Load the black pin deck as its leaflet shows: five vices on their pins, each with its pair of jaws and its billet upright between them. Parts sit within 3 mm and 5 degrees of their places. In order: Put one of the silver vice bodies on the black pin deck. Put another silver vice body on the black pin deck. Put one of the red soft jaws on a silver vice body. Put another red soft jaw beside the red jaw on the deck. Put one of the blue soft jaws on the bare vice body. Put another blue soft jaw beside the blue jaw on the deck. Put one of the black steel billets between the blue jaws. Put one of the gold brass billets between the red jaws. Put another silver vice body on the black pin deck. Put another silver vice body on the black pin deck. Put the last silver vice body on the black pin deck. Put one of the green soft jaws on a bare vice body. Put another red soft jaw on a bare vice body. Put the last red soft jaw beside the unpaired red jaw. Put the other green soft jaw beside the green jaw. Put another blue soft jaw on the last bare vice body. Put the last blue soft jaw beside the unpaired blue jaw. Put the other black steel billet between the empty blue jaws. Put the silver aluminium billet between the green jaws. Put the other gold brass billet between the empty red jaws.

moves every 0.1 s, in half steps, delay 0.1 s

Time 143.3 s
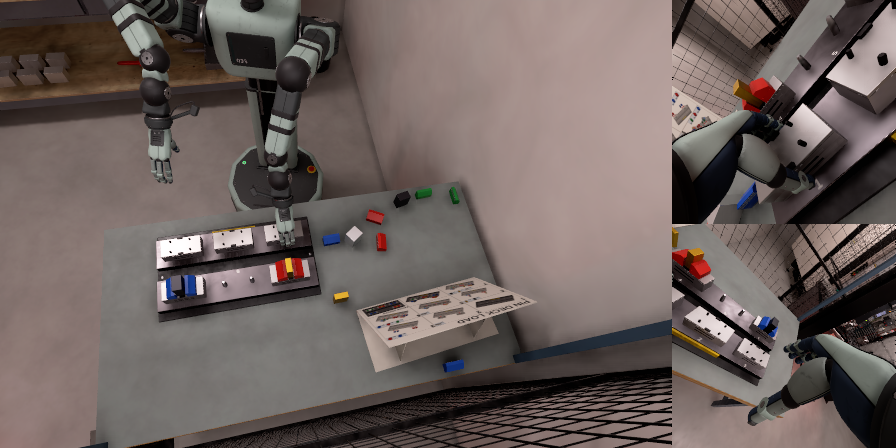C566 R402739395500600500493500400081t513490603i518589604m503590605r489590602e374661477 L476799373500600500480500598066t513500605i518421606m503421606r489421602e484694439

L501486502
L504474504
L512456507
L528444511
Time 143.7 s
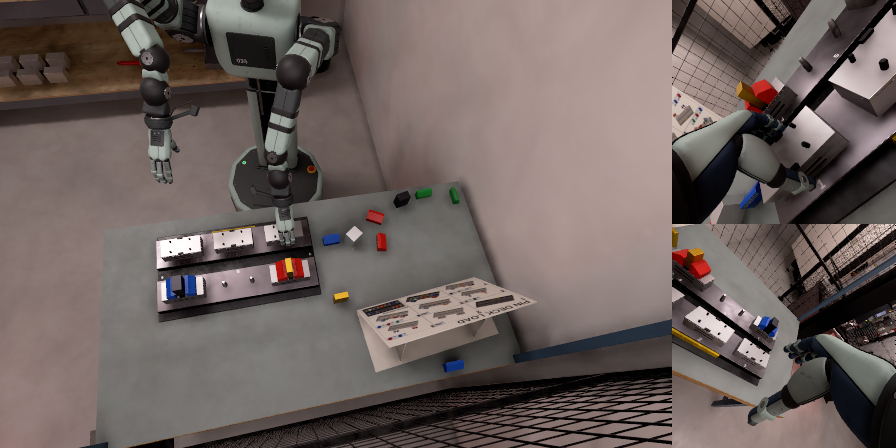C566 R402739395500600500492500400081t513490603i518589604m503590605r489590602e374661477 L477797373501600500480500598070t512502604i518420606m503420606r489419602e484692440

L559450520501502497500
L587466526502502495500
L601486533501500493500
L605500533501500493500
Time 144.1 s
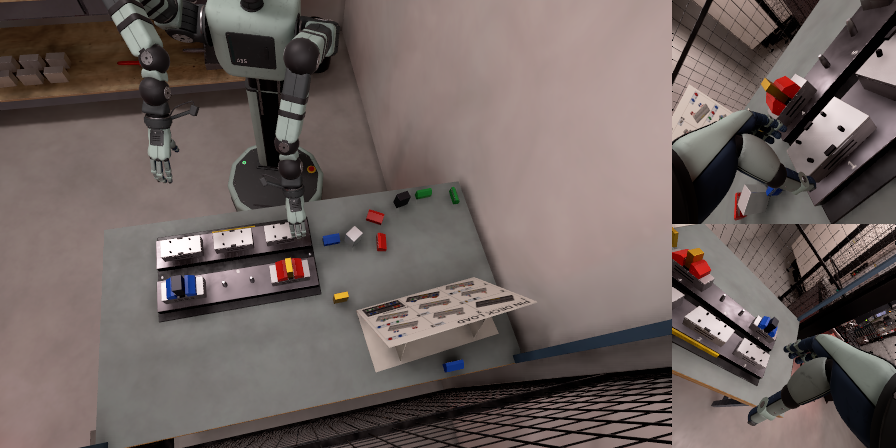C566 R402739395500600500493500400081t513490603i518589604m503590605r489590602e374661477 L488787376502600500481500598070t512502604i518419606m503420606r489419602e491682444

L606504534501500493500
L606504534501502493500
L605504535503502492500
L606504534503500492500
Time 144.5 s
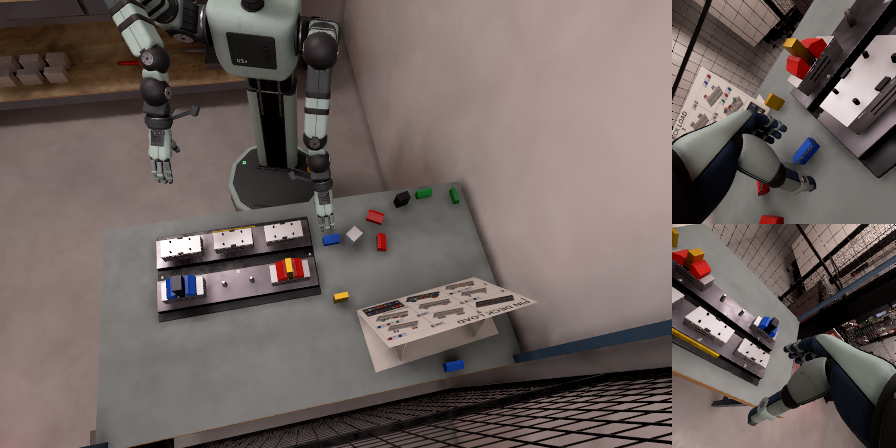C566 R402739395500600500493500400081t513490603i518589604m503590605r489590602e374661477 L510787383508600500481501598070t512502604i518419606m503420606r489419602e502679445

L606504534501500493500
L605504533502500495500
L606504534502500495500
L605504535501502493500
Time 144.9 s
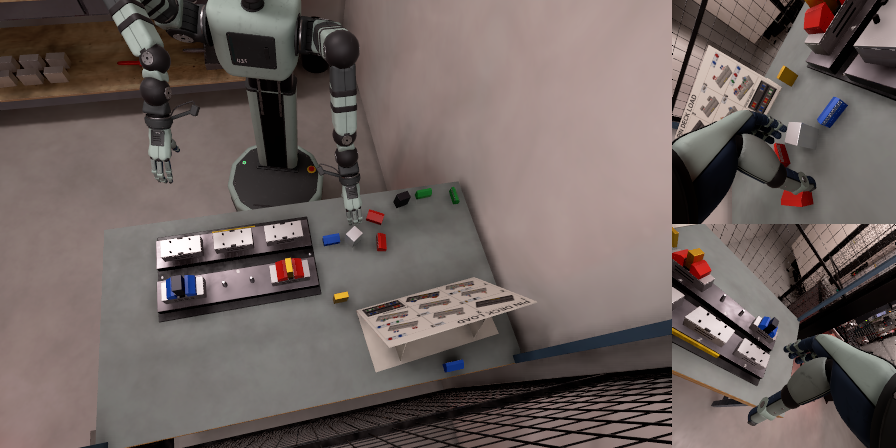C566 R402739395500600500493500400081t513490603i518589604m503590605r489590602e374661477 L533789390513599502482500598070t512502604i518419606m503420606r489419602e515678446

L607504536501502493500
L604502533501500493500
L604502533501500493500
L604504533501500493500
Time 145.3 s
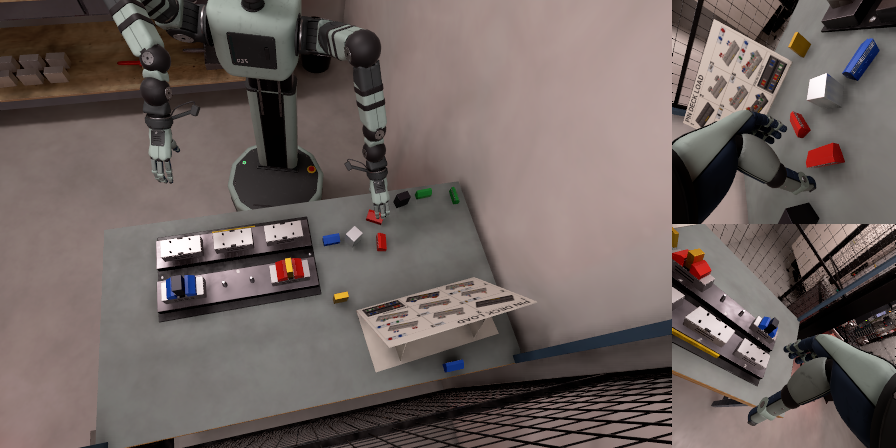C566 R403739395500600500493500400081t513490603i518589604m503590605r489590602e374661477 L555790397517598503482500598070t512502604i518419606m503420606r489419602e528680450

L605504535501500493500
L603504536501502493500
L602502534501502493500
L604502533500500491500
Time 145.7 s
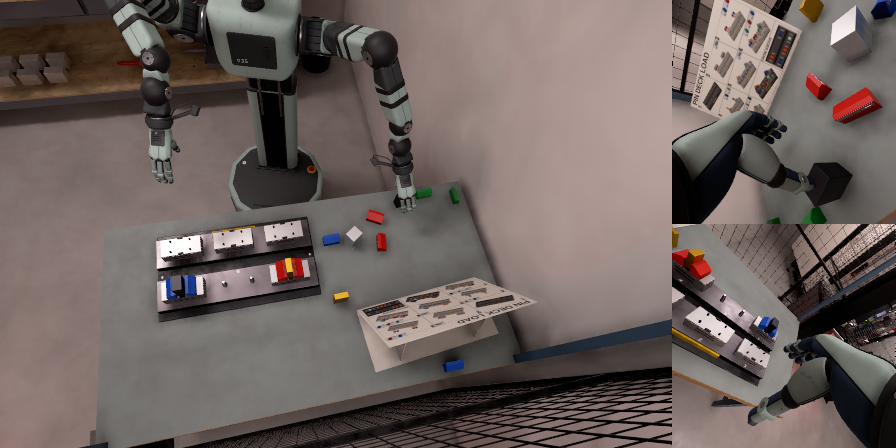C566 R403739395500600500493500400081t513490603i518589604m503590605r489590602e374661477 L578791403522597504483500599070t512502604i518419606m503420606r489419602e540683453

L605504535500500491500
L605504535503500492500
L605502535501500493500
L602502534501502493500
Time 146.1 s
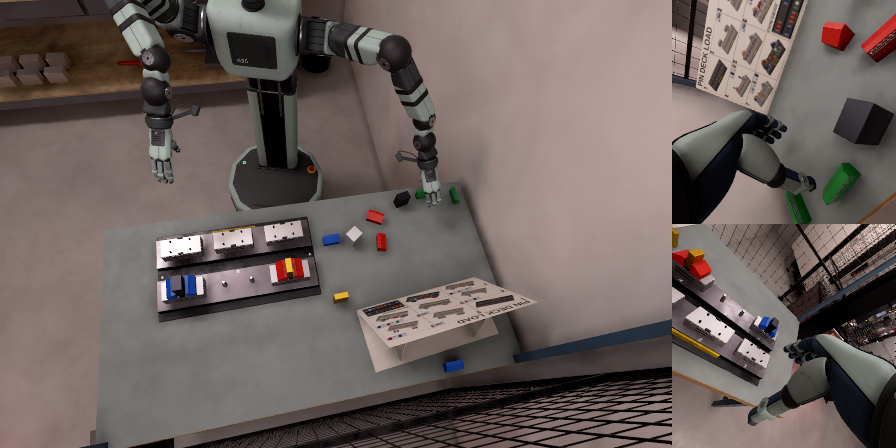C566 R403739395500600500493500400081t513490603i518589604m503590605r489590602e374661477 L600792410528596505484500599070t512502604i518419606m503420606r489419602e551690458

L600506535501502493500
L594510532501500493500
L575522525499500494500
L551530517500500496500
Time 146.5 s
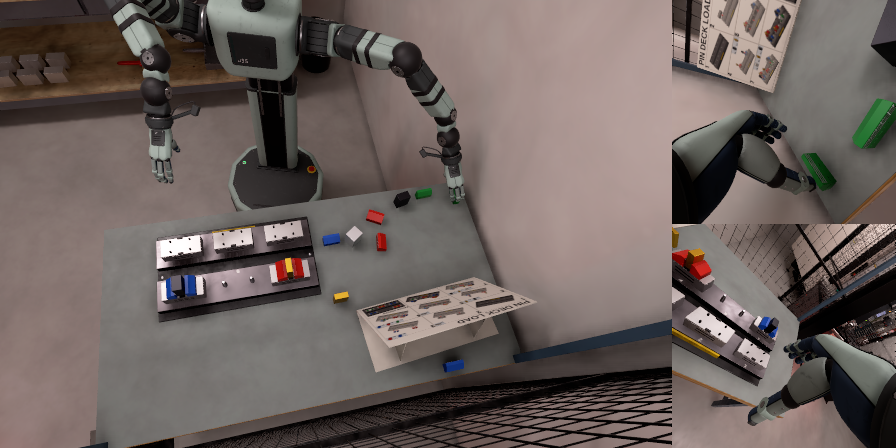C566 R403739395500600500493500400081t513490603i518589604m503590605r489590602e374661477 L622794417532595506484499599070t512502604i518419606m503420606r489419602e561700464

L526528512
L507520505499500498500
L499508503
hold
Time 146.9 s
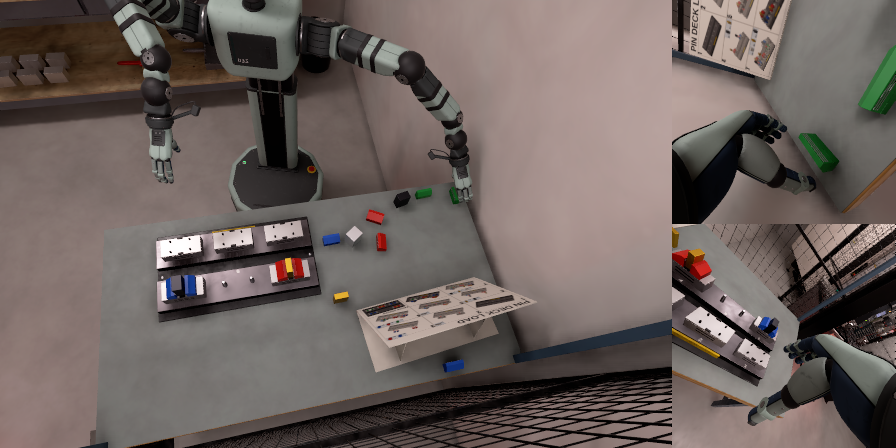C566 R403739395500600500493500400081t513490603i518589604m503590605r489590602e374661477 L629800419534594506485500599070t512502604i518419606m503420606r489419602e565709466

L497498504
hold
hold
hold
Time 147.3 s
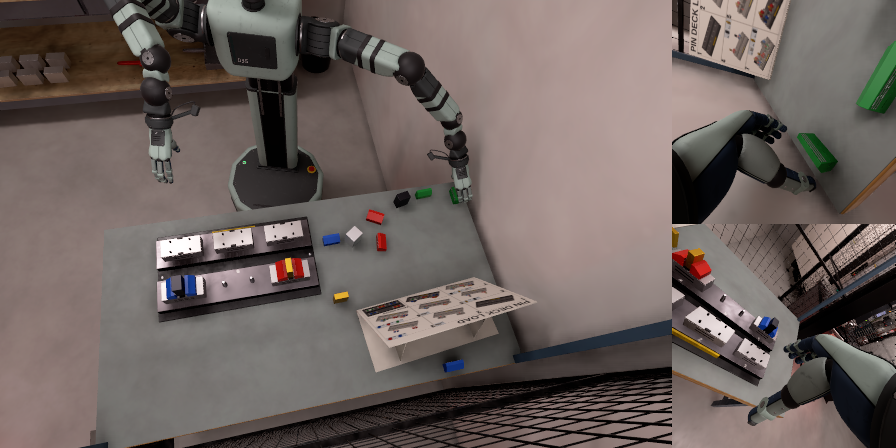C566 R403739395500600500492500400081t513490603i518589604m503590605r489590602e374661477 L629800419534594505485500599070t512502604i518419606m503420606r489419602e565709466

L495496503
hold
hold
hold
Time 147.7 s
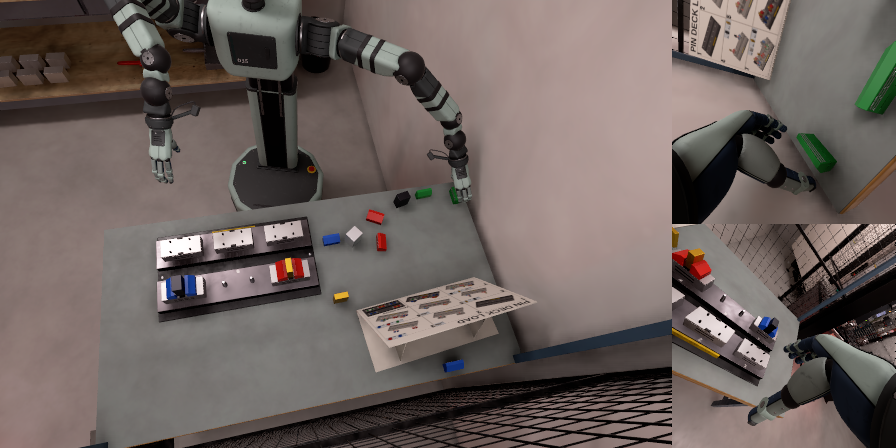C566 R403739395500600500493500400081t513490603i518589604m503590605r489590602e374661477 L629800419534594505485500599070t512502604i518419606m503420606r489419602e565709466

L496498502
L496508502500498500500
L497518504
L497532504
L497540504t500498500i500501500m500501500r500502500
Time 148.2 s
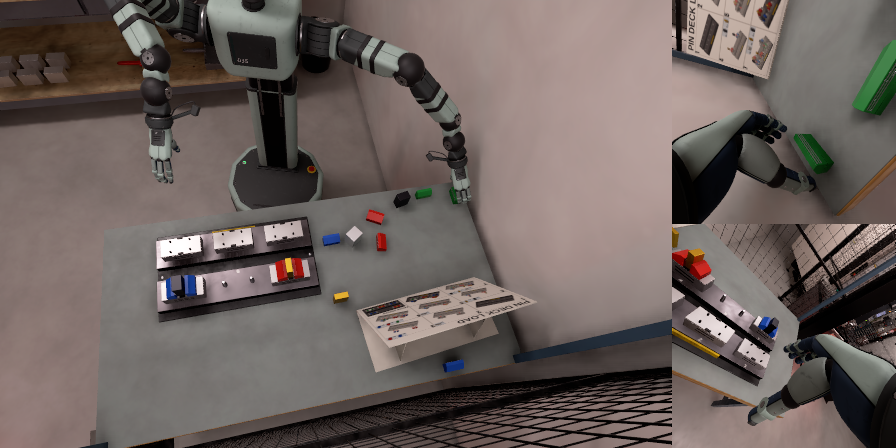C566 R403739395500600500492500400081t513490603i518589604m503590605r489590602e374661477 L629802419534594506484500599070t512502604i518419606m503420606r489419602e565710466

L499536503t500495500i500505500m500505500r500505500
L499522503t500491500i500508500m500508500r500508500
L497508504t500490500i500510500m500510500r500510500
Lt500496500i500501500m500501499r500505500
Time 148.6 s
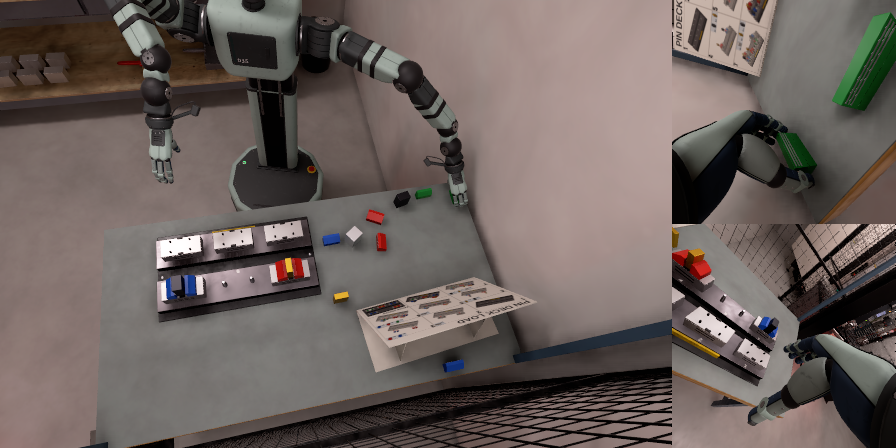C566 R403739395500600500493500400081t513490603i518589604m503590605r489590602e374661477 L629810419534594506484500599061t513498605i518424606m503424606r489423602e566717466

Lt501484499i500508500m500504499r500504500
Lt502468494i499516498m501508498
Lt503459488i499524496m501513498
Li499524496
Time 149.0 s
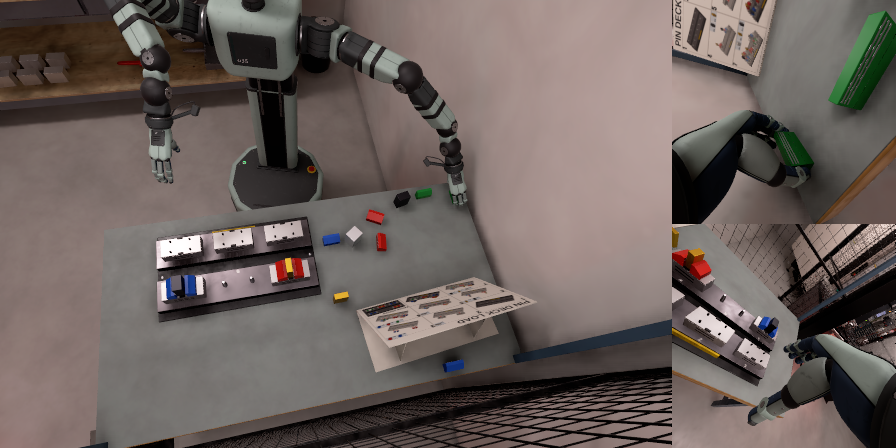C566 R403739395500600500492500400081t513490603i518589604m503590605r489590602e374661477 L629810419534594506484500599051t513491605i518427606m503427605r489430602e566717466

L496486502t503460487i499528495m500517497r500503500
L494472501t503461487r500505500
L481454494500498500500t503465489i500524496m500516497
L465440488500496500500t502470492i500520497m501512498
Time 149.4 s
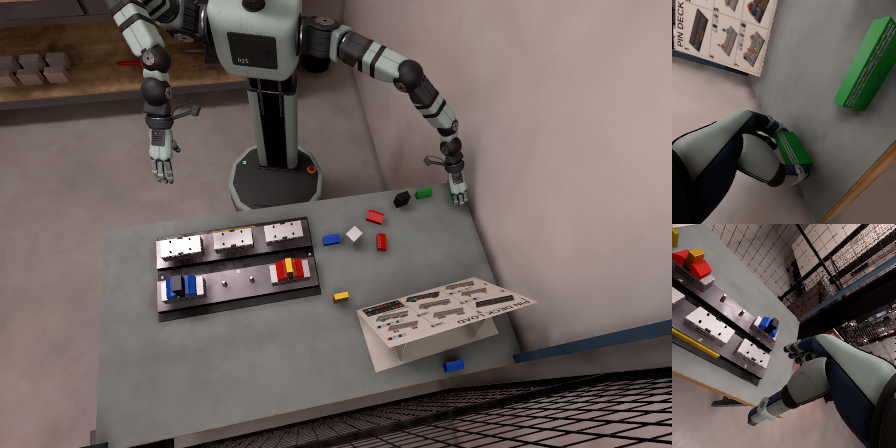C566 R403739395500600500492500400081t513490603i518589604m503590605r489590602e374661477 L629808419534594506484500599050t513490605i517428605m503427605r489432602e566715466

L438438475499492498500t501477495i500516498m501510499
L417448468500490500500t500482497i500513499m500508499
L404462463500488500500t500485498i500511499m500507499
L400472460500486500500t500486498i500510499
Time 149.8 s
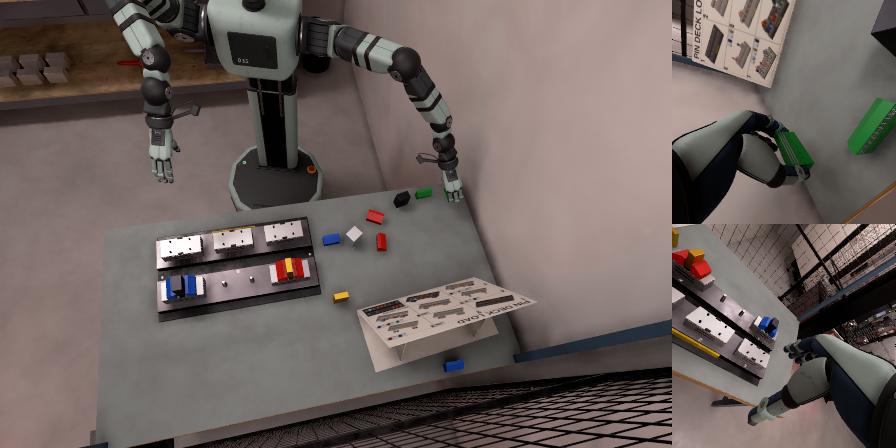C566 R403739395500600500492500400081t513490603i518589604m503590605r489590602e374661477 L617797414534594507479500598051t513491604i518428605m503427605r489435602e558699460

L400476460500488500500t501484498i499511499m500508499e439456468
L400476460501488502500t501477496i499515499m500509499
L400476460501488502500t502468493i499519498m500512499
L399474458500488500500t503465491i500521497m500512498
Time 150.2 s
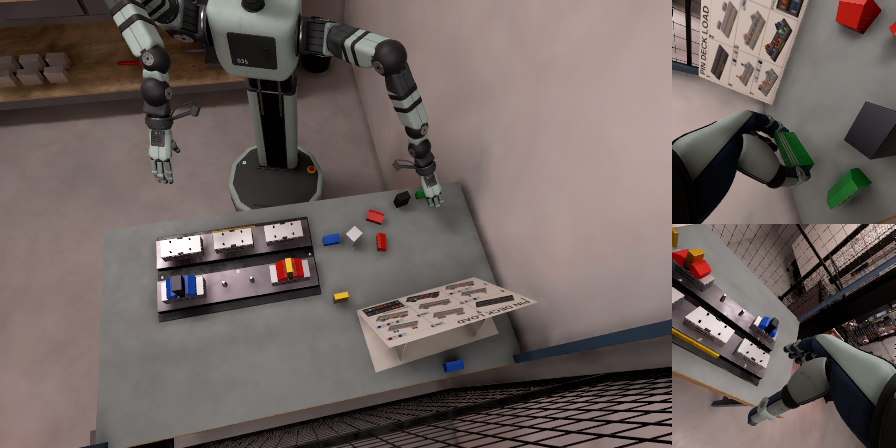C566 R403739395500600500492500400081t513490603i518589604m503590605r489590602e374661477 L597792406533594510470500595051t513492604i518428605m503428605r489435602e544688453

L399476458500486500500t503464491i500522497m500513498
L399476458500486500500t503465491
L400476460500488500500t502467492i499521497
L400476460500488500500t502470493i499518498m500512498
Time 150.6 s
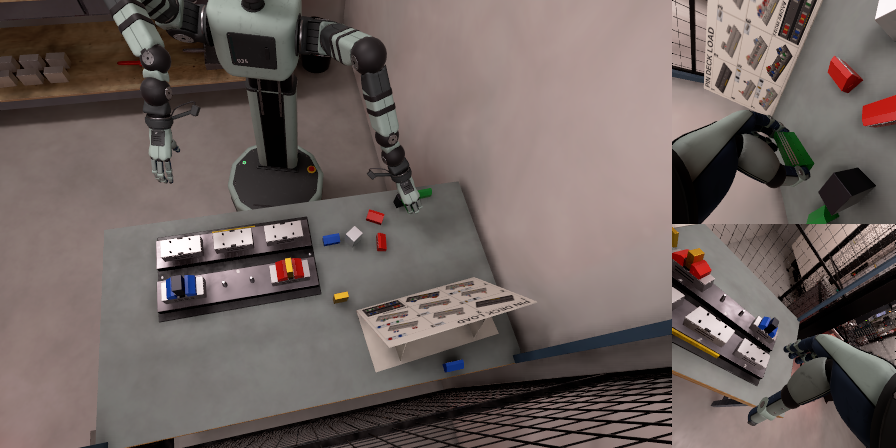C566 R403739395500600500492500400081t513490603i518589604m503590605r489590602e374661477 L576787397532594513461500592050t513491604i518429605m503428605r489435602e529683448

L400476460500488500500t502474495i499516498m500511498
L400476460500488500500t501476496i500515499m501510499
L400476460500488500500t501478497i500514499m501509499
L400476460500486500500t501479497
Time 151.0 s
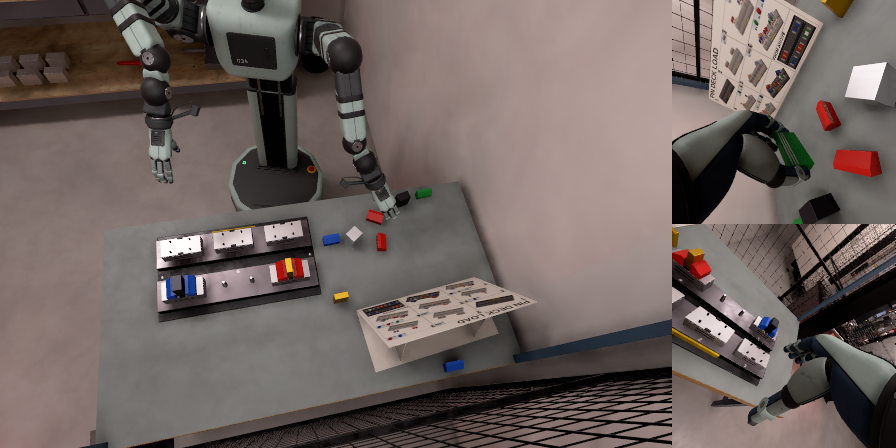C566 R403739395500600500492500400081t513490603i518589604m503590605r489590602e374661477 L555783388531594516453501588050t513491605i518429605m503428605r489435602e514681444

L402476459500486500500
L402476459500488500500t502475495i499515498m500510498
L402476459500488500500t502470494i499518498m500511498
L403478461500488500500t502467492i499520497m500512498
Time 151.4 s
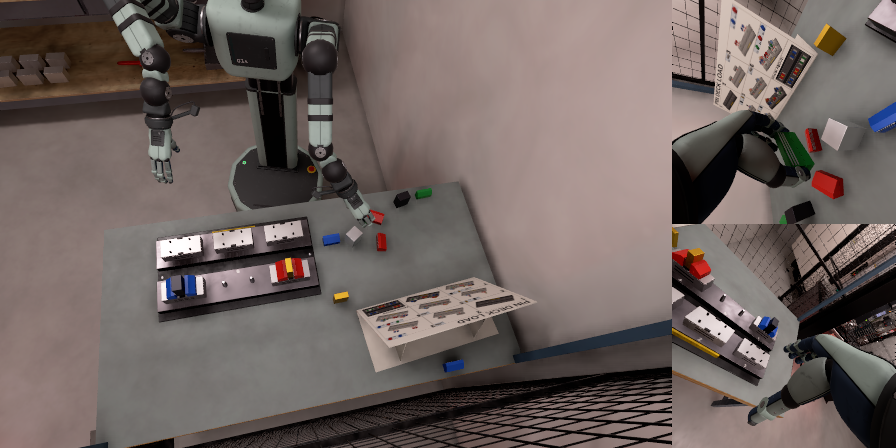C566 R402739395500600500492500400081t513490603i518589604m503590605r489590602e374661477 L534778379529594519445501583051t513492604i518429605m504428606r489435602e499683442

L403478461500488500500t503466492
L409478465500490500500
L422484469500490500500t502468492
L439492477500492500500t502470493i499518498m500511498
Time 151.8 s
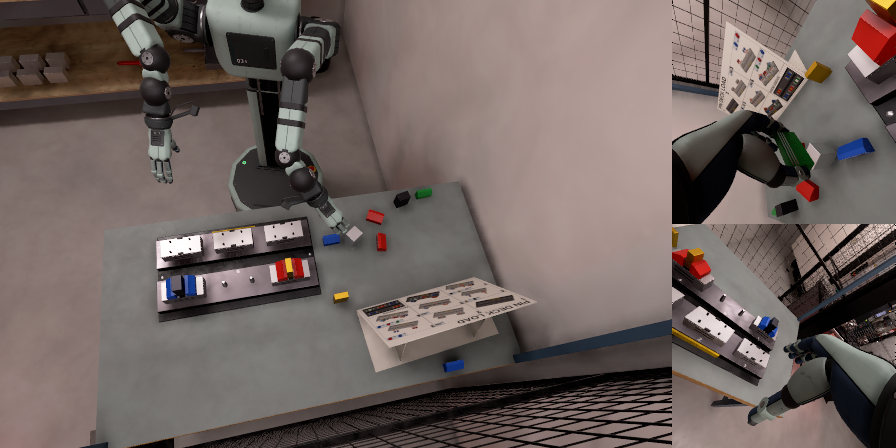C566 R402739395500600500492500400081t513490603i518589604m503590605r489590602e374661477 L514774370528594521438501578050t513491605i518429605m503428605r489435602e486690441

L464504486t502472494i499517498
L484510495500498500500t502474495i499516498m500510498
Lt502475495
L502502504t501476496i500515499
